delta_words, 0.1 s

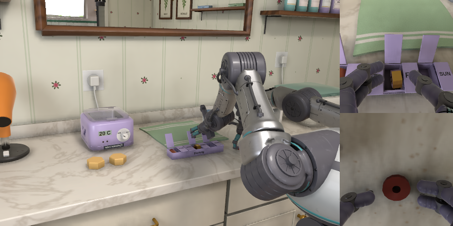R 265 420 1074, -1 100 3, 68 -1 73, 36, tips 0 -24 84, 8 23 84, -8 23 85. L 107 345 1002, -24 57 78, 95 -4 32, 24, tips 0 18 96, 8 -17 96, -8 -17 97. Camera 1224, 1 27 96, 100 -3 0

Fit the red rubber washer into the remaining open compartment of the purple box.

R right 1 down 2 close 1t500500500i500500500m500500500 L right 0 open 1t500501500i500500500m500500500
